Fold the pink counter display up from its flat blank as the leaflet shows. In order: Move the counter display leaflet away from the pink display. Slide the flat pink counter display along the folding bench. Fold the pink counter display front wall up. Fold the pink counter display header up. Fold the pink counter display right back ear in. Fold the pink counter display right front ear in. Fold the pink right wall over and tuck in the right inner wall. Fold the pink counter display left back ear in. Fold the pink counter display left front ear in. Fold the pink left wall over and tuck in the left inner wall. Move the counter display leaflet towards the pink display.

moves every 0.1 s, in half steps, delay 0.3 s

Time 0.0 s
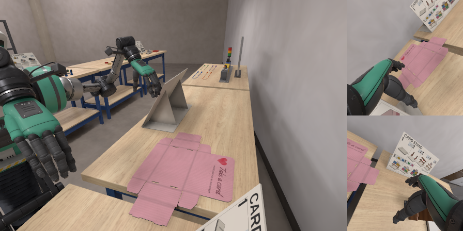C525 R437565329500600500580500440096t515488623i521606624m504606625r487607622l472604602e355537289 L469562437499600500420500560096t515512623i521394624m504394625r487393622l472396602e406571493

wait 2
L500498498
L499498496498500500500
L501498494497500503500
L502498491495498503500e509504494
L502496489493498504500e512508491
L501496487493498506500e511506494
L503496485493498506500e516500490
L502494483491498506500e518504488
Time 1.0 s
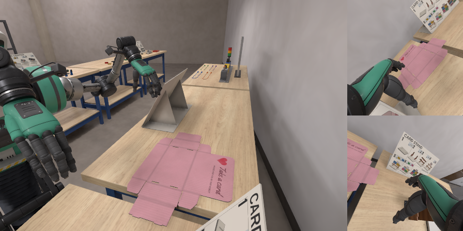C525 R437565329499600500580500440096t515488623i521606624m504606625r487607622l472604602e355537289 L469562436498600497420500560096t515512623i521394624m504394625r487393622l472396602e407571493

L502492481490500508500e518504488
L504494479490500508500e521502485
L504496479490500508500e519504486
L503498477490500510500e519506486
L505500474492502510500e521506483
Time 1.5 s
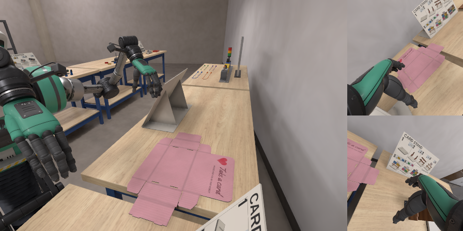C525 R437565329499600500580500440096t515488623i521606624m504606625r487607622l472604602e355537289 L470560430491599488419499559096t515512623i521394624m504394625r487393622l472396602e412572489

L504502472492504510500e522508481
L506502470492504510500e522508481
L505506468492506510500e524506478
L505508464494508510500e524508476
L504508460494510510500e525508474
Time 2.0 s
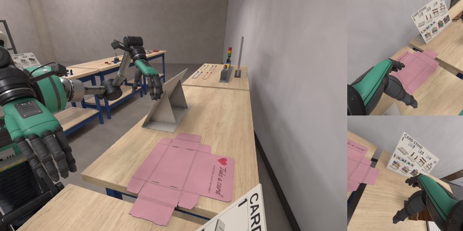C525 R437565329500600500580500440096t515488623i521606624m504606625r487607622l472604602e355537289 L470560423481596481420497560096t515512623i521394624m504394625r487393622l472396602e418574485

L501506457496512509500e529506471
L500502455496512509500e529502471
L500500453498512509500e530496469
L500498453500512508500e528496469
L498496451501512506500e530492467
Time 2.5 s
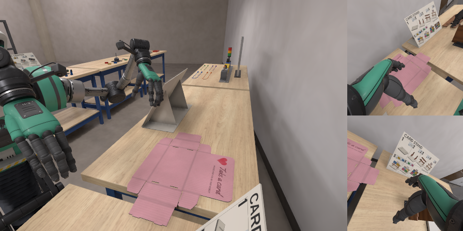C525 R437565329499600500580500440096t515488623i521606624m504606625r487607622l472604602e355537289 L471562413471593479426493567096t515512623i521394624m504394625r487393622l472396602e423575479

L495494450501512506500e528490467
L496490452503512505500e526484470
L494488454505512503500e526478470
L493486457507510503500e525470472
L493486459508508500500e521468475
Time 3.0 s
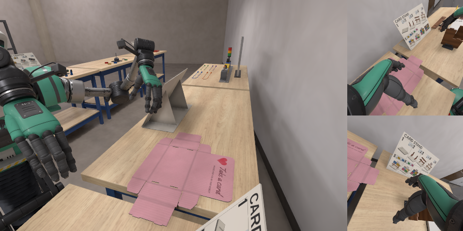C525 R437565329499600500580500440096t515488623i521606624m504606625r487607622l472604602e355537289 L470561399461591484437486576096t515512623i521394624m504394625r487393622l472396602e433571469

L494484464508506500500e518468478
L495482468510506500500e516464478
L496482472512506497500e514458481
L497482476511504496500e511458483
L498480480511500496500e508456488
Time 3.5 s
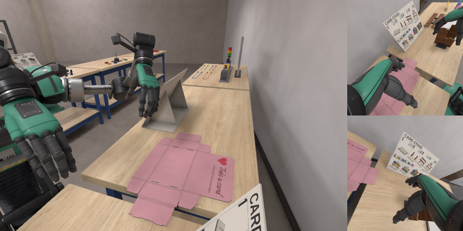C525 R437565329499600500580500440096t515488623i521606624m504606625r487607622l472604602e355537289 L468557388459591495444479580096t515512623i521394624m504394625r487393622l472396602e439562461

L501478485513498495500e506452489
L503480493513498495500e502456491
L503478495511496496500e500458492
L504480499511494496500e499458494
L505480505513494493500e497460497
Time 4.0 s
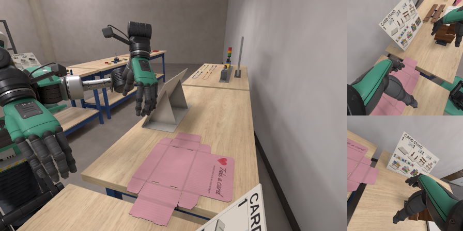C525 R437565329499600500580500440096t515488623i521606624m504606625r487607622l472604602e355537289 L468552383462592508444471578096t515512623i521394624m504394625r487393622l472396602e441550457

Re500498500 L506478509511494494500e494460499
L508478510511492494500e492460500
L509480512509492496500e492466500
L509478514509492496500e490468502
L508480517509490494500e489468504
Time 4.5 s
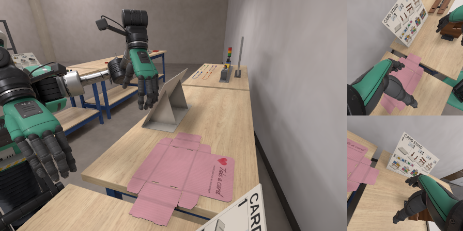C525 R437565329500600500580500440096t515488623i521606624m504606625r487607622l472604602e355536289 L470547384466593516439466572096t515512623i521394624m504394625r487393622l472396602e440541457

L506480517507490494500e487470507
R498500500 L506482517505492497500e491478504
L507484515505492497500e491482504
L507488515505494497500e491482504
L505488513503494497500e493486504
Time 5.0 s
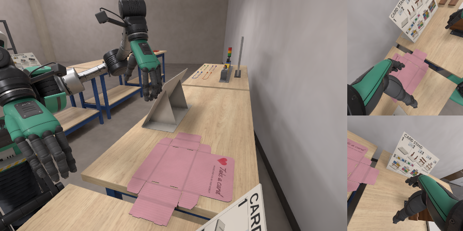C525 R437565329499600500580500440096t515488623i521606624m504606625r487607622l472604602e355537289 L473541389469593521431463562096t515512623i521394624m504394625r487393622l472396602e437532457

L503488512502494498500e493488506
L502492510502496498500e495490503
L502494508502498498500
L501496504
hold
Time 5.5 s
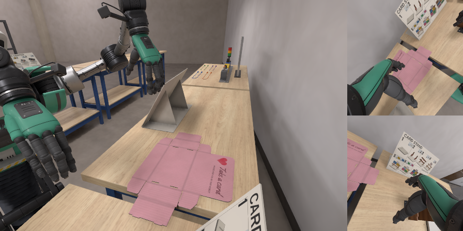C525 R437565329499600500580500440096t515488623i521606624m504606625r487607622l472604602e355537289 L474538392469593522427462557096t515512623i521394624m504394625r487393622l472396602e435528458

hold
hold
B500502501
B499507505
B497515510
B495523516
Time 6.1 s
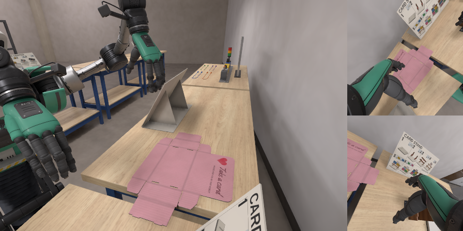C525 R437565329500600500580500440096t515488623i521606624m504606625r487607622l472604602e355537289 L474537394470593522426463556096t515512623i521394624m504394625r487393622l472396602e435528459

B494531521
B493537526
B491542529
B490546532
B490549534
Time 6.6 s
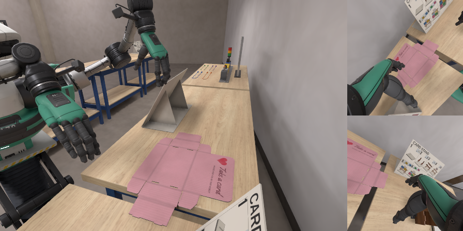C525 R445565345500600500583500444096t515488623i521606624m504606625r487607622l472604602e364537299 L479537412469593521423463552096t515512623i521394624m504394625r487393622l472396602e436528472

B489550535
B489550535
B490548533
B491544531
B492540527
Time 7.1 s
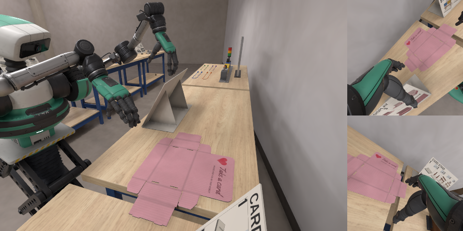C525 R461565385499600500589500455096t515488623i521606624m504606625r487607622l472604602e385537327 L486538455466593517417463542096t515512623i521394624m504394625r487393622l472396602e436528508

B493534523
B495526518
B497518513
B498510507
B502505503
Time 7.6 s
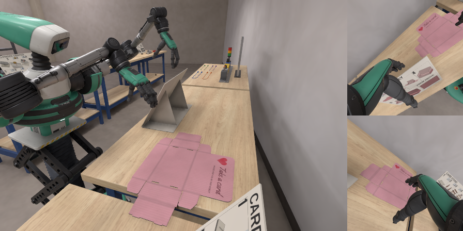C525 R470565419499600499593500464096t515488623i521606624m504606625r487607622l472604602e402537355 L488538492465593513413463533096t515512623i521394624m504394625r487393622l472396602e432528541

B509507501
B518513502
B525519504
B529522505
B528521504
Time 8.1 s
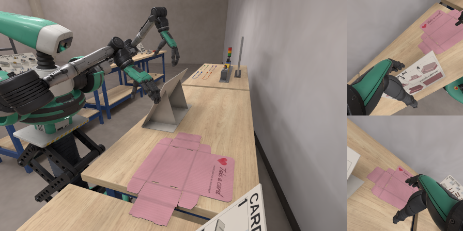C525 R473564425500600500594500466096t515488623i521606624m504606625r487607622l472604602e407537362 L489537498465593513412463531096t515512623i521394624m504394625r487393622l472396602e432528549

B523517503
B515510502
hold
hold
hold
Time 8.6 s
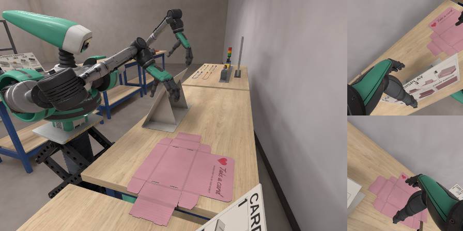C525 R492566433499600499595501468096t515488623i521606624m504606625r487607622l472604602e425537369 L508538507464593512412462530096t515512623i521394624m504394625r487393622l472396602e447528555

hold
hold
hold
hold
hold
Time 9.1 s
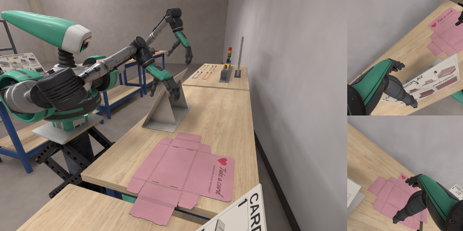C525 R492565433500600500595500468096t515488623i521606624m504606625r487607622l472604602e427537369 L507537506465593512412463530096t515512623i521394624m504394625r487393622l472396602e449528556

hold
hold
L504502501r500503500l500502501
L504504501t500493502i500504501m500502500r500505500l500503502
L504504501500500498500t500498501i500502501r500502500l500501501
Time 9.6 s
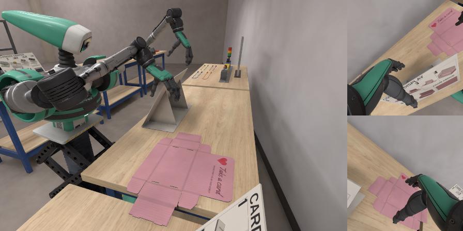C525 R492565433500600500595500468096t515488623i521606624m504606625r487607622l472604602e427537369 L507537506465593512412463530096t515512623i521394624m504394625r487393622l472396602e449528556

L505504503t500496501i500505501m500505500r500505500l500501501
L505504503500500498500t500496500i500504500m500505500l500503502
L505504503t500495500i500506500m500505500r500505500l500504502
L504504501500500498500i500504500m500505500r500504500
L504506501i500505500m500505500r500505500l500504502
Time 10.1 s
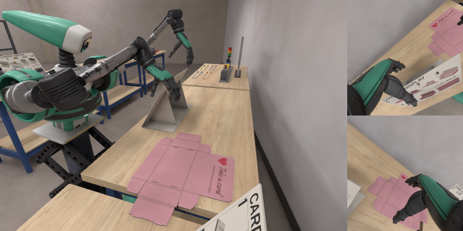C525 R492565433500600500595500468096t515488623i521606624m504606625r487607622l472604602e427537369 L508539507466593512412464530095t515509624i521399625m504397625r488399622l472398604e449528556

L504504501500500498500m500505500r500504500l500502501
L507504503t500499499i500505500m500505500r500505500l500504501
L507504503500500498500t500496500m500505500
L505506503t500494500i500505500m500505500r500505500l500503501
L504504501500500498500t500495500m500505500l500502501
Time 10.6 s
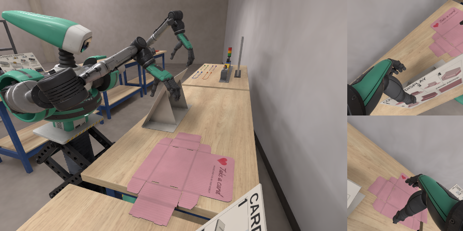C525 R492565433500600500595500468096t515488623i521606624m504606625r487607622l472604602e427537369 L510540507467594511411465530082t515503624i521407625m504405625r488406622l472405607e449529556

L504504501t500495500i500505500m500505500r500505500l500504501
L504504501t500495500m500504500
L504506501500500498500t500495500i500505500m500505500r500505500l500505501
L502506502t500495500
L503506503498500498500t500495500i500505500m500505500r500505500l500505500
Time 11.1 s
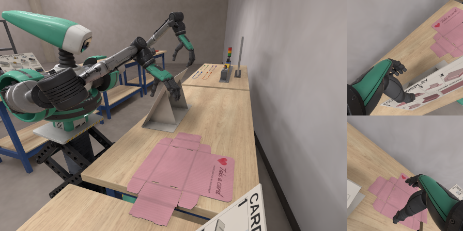C525 R492565433500600500595500468096t515488623i521606624m504606625r487607622l472604602e427537369 L511541508468594511411466530068t515496624i521413625m504413625r488412622l472411609e449530557

L503506503t500495500m500504500r500504500
L500504502500500498500t500495500i500505500m500505500r500505500l500504500
L500504502t500496500m500504500r500504500l500503500
L500506502500500498500t500496500i500505500m500505500r500505500l500505500
L500510502t500496500
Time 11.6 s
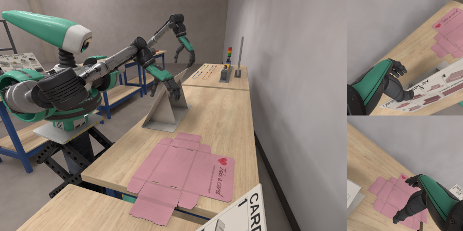C525 R492565433500600500595500468096t515488623i521606624m504606625r487607622l472604602e427537369 L512543508469595510410468530054t515489624i521420625m504419625r488419622l472418609e448531558

L498514502t500496500i500504500m500504500r500504500l500504500
L493528506t500496500i500503500
L486542509t500496500i500504500m500504500r500504500l500503500
L480550511t500496500
L475550509t500492498i500505499r500503500l500503500
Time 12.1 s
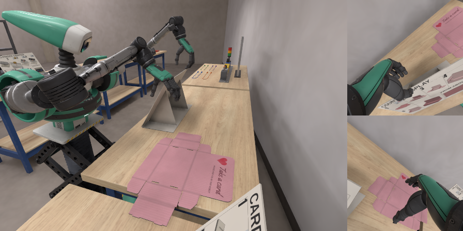C525 R492565433500600500595500468096t515488623i521606624m504606625r487607622l472604602e427537369 L512546509470595510410469531042t515483624i521426625m504426625r488425622l472424609e448532559

L475550507t501480496i500511498m500505499r500502500
L475546507t500497500i500503500m500503500r500503500l500504500
L479538507i500499501m500501500
L487528505t500498500i500502500m500503500
L492514502t499503501i500499500m500501500
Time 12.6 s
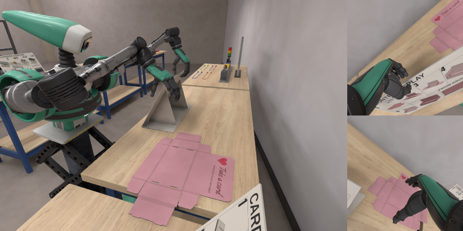C525 R492565433500600500595500468096t515488623i521606624m504606625r487607622l472604602e427537369 L506561511470595510410469531018t516467622i521436624m504432625r488430622l472428609e441542567

hold
hold
Lt500499500i500501500m500502500r500503500l500503500
Lt501494499m500501500
Lt500498500i500501500m500501500r500502500
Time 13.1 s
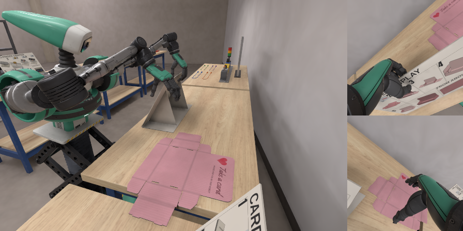C525 R492565433500600500595500468096t515488623i521606624m504606625r487607622l472604602e427537369 L504565512470595510410469531025t515473624i521433625m504433625r488432622l472430609e439544569

Lt500495499i500502500m500501500
Lt501488497i500506499m500503499r500503500l501503500
Lt500499500i500503500m500503500
Lt500494498i500503499
Lt499506502i500499501m500500501
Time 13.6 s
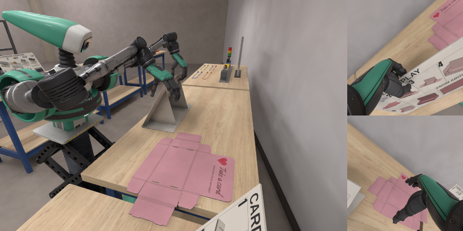C525 R492565433500600500595500468096t515488623i521606624m504606625r487607622l472604602e427537369 L504565512470595510410469531019t515469624i521435625m504435625r488434622l472433609e439544569

Lt500498500i500501500m500501500
Lt501489497i500506499m500503499
Lt500500501i500502500m500503500r500503500l500502500
Lt500499500i500501500m500501500
Lt501493498i500503499m500502499r500505500l500505500
Lt502483493i500509497m500505498r500501500l500501500
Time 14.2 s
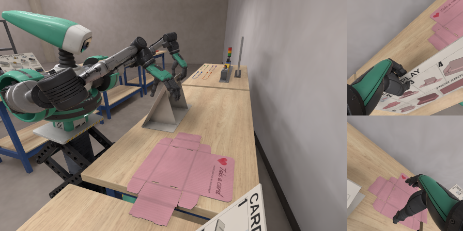C525 R492565433500600500595500468096t515488623i521606624m504606625r487607622l472604602e427537369 L504565512470595510410469531005t516461622i521442624m504439625r488437622l473436609e439544569

Lt502485494r500504500l500504500
Lt503480490i499511496m500506498
Lt503476487i499516493m500507497
Lt503475486i499516493r500505498l500502499
Lt504474486i499517493m500508497r500506498l501503499
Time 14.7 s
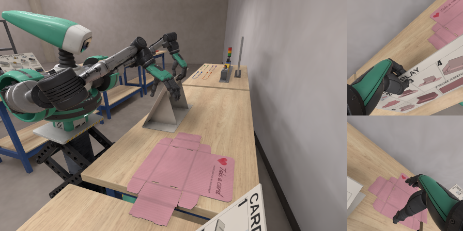C525 R492565433500600500595500468096t515488623i521606624m504606625r487607622l472604602e427537369 L504565512470595510410469531000t516456621i521444624m504443624r488442622l472440609e439544569

Li498517492
Lt504473486i499518492l501502500
Lt504473485
hold
L500496500
L502482500504500509500
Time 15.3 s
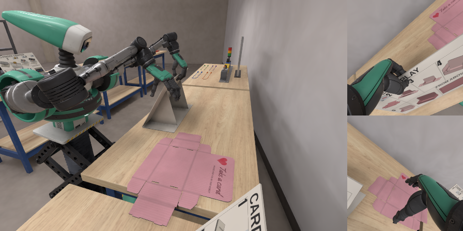C525 R492565433500600500595500468096t515488623i521606624m504606625r487607622l472604602e427537369 L504565512470595510410469531000t517457622i528446624m504444624r487444622l473441609e439544569

L502464500506500519500t501471484i491518491r501505498l500502499e525464474
L503456495507500523500
L503452497509500525500
L502456498509500525500t504471484m501509496l499500500
L502462498507500521500
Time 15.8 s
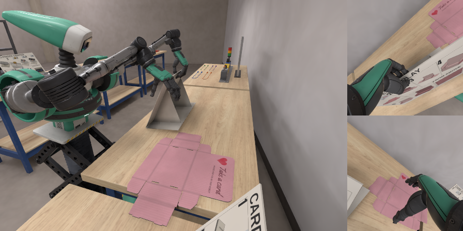C525 R492565433500600500595500468096t515488623i521606624m504606625r487607622l472604602e427537369 L504559512460590513414457529000t515456622i519444624m504444624r487445621l474443608e444538564

L500478498t505470483m501507497r500499500
L500490498
hold
Lt505471484r500502499
L501498504502498502500
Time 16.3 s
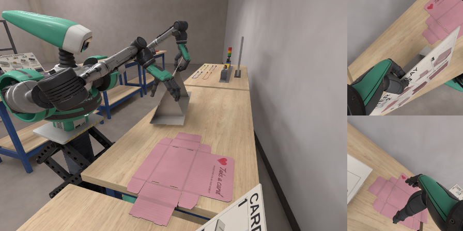C525 R492565433500600500595500468096t515488623i521606624m504606625r487607622l472604602e427537369 L504551512447583517421444527000t515457622i517444624m504445624r488447620l473444608e450532557

L511500520502484502500
L520500535500470502500
L526500544500464500500
L527500547500462500500
L527500547500462500500
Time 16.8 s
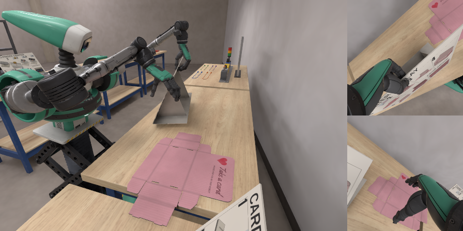C525 R492565433500600500595500468096t515488623i521606624m504606625r487607622l472604602e427537369 L506551515446583514420444520000t515457622i517444624m504445624r488448620l473444608e450532557

L526500545500462502500
L524500544502462502500t504470483i503521491r500500501
L524500544502462500500
L524500546500462500500e498496498
L524500546500462500500r500502499e501492496
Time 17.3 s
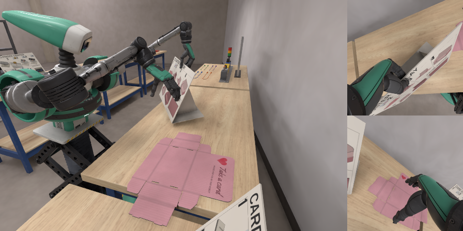C525 R492565433500600500595500468096t515488623i521606624m504606625r487607622l472604602e427537369 L514552528444583491418444487000t515457622i517444624m504445624r488448620l473444608e449533558

L524498544502462500500e505492493
L524498544502462500500e506494490
L524500544500464500500e508492488
L524500544500464502500
L524498544500462502500
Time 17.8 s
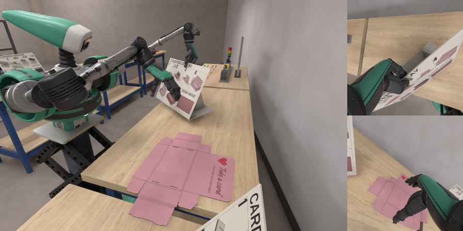C525 R492565433500600500595500468096t515488623i521606624m504606625r487607622l472604602e427537369 L521552538451583474427444461000t515457622i520444625m504445624r487447621l473444608e450532557

L524500544500462500500
L521502540500462500500
L518508535502464500500
L514518526502476500500
L508526517500488500500
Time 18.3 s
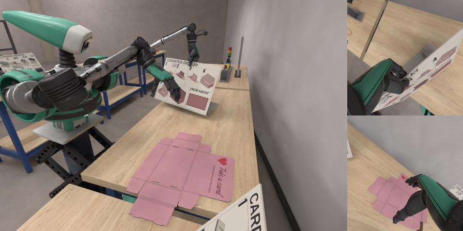C525 R492565433500600500595500468096t515488623i521606624m504606625r487607622l472604602e427537369 L529553551464583457447444436000t515457622i520444625m504445624r487447621l473444608e454530551

L502530508
L500532502
L498532500
L498530500
L500518500
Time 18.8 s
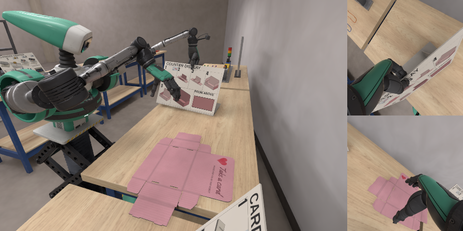C525 R492565433500600500595500468096t515488623i521606624m504606625r487607622l472604602e427537369 L531560555470583453455444430000t515457622i520444625m504445624r487447621l473444608e454534553

hold
hold
hold
L498502498502500500500t501484493i500511495m500503498r500502499
L498500498503500497500t500499500i500500501m500501500r500500501
L500498498505500497500t500501500i500499500m500499500r500499500l500499500
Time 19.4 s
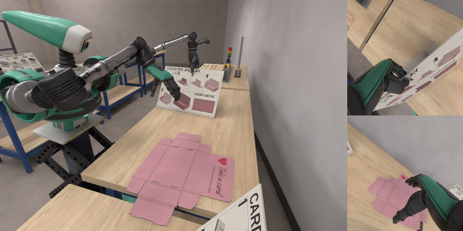C525 R492565433500600500595500468096t515488623i521606624m504606625r487607622l472604602e427537369 L531565555470583453455444430000t515457622i520445625m504445624r487447621l473444608e453536555

L500498498505500497500
L500498500503500497500t500500499i500500499m500499499r500499499l500498500
L500498500503500497500l500499500
L498496500505500497500t500506500i500494500m500494500r500493500l500493500
L498496500505500497500t500507501m500495501l500495500
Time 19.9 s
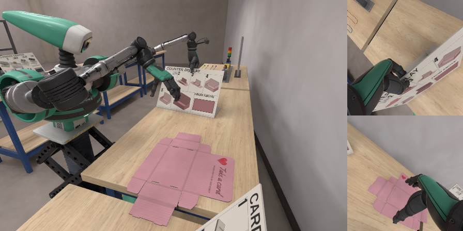C525 R492565433500600500595500468096t515488623i521606624m504606625r487607622l472604602e427537369 L531565555472585456453448428001t515459623i520443625m504444624r487446621l473443608e452536557

L500496500505500497500t500513501i500490500m500490501r500490500l500491501
L502490502t500507501i501497500m500496501r500495501l500496501
L507470513503500497500t500508501i501495500m500494501r500492501l500493500
L513450522505500497500t500504501r500496500
L518438527505500497500t500506500i500495500m500495500r500494500l499494500
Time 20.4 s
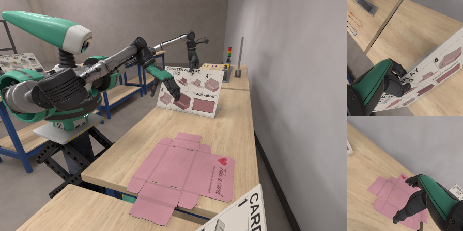C525 R492565433500600500595500468096t515488623i521606624m504606625r487607622l472604602e427537369 L531564555474588460452453426021t515470623i520434625m504435625r487436621l473433609e450536558

L518434525505502497500t500503500i500498500m500498500r500498500l499498500
L512440508509506494500t500505500i500496500m500496500r500495500l500496500
L507454484509510492500r500497500
L497474460509516492500t500504500i500496500m500496500r500496500l500496500e477490525
L487494441509520492500
